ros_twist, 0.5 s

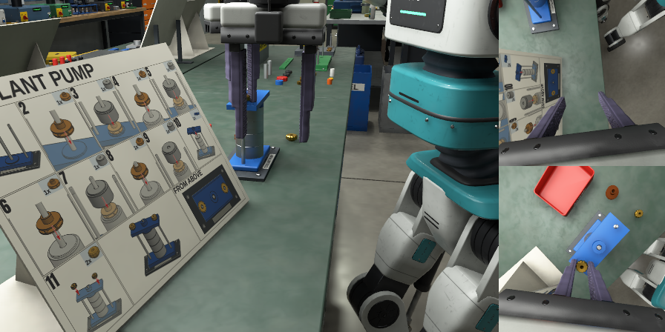R 467 -15 157, 0 1 -100, -99 -16 0, 26. L 470 253 168, 0 0 -100, -92 38 0, 76. Base. Camera 614 889 363, -16 -92 -36, -98 17 0

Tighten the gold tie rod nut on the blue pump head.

right_twist: {linear: {x: 0.000, y: 0.000, z: 0.000}, angular: {x: -0.01, y: 0.00, z: 0.00}}
right_gripper: {position: 0.041}
left_twist: {linear: {x: 0.000, y: 0.000, z: 0.000}, angular: {x: 0.00, y: 0.00, z: 0.00}}
left_gripper: {position: 0.076}
cmd_vel: {linear: {x: 0.000, y: 0.000}, angular: {z: 0.000}}
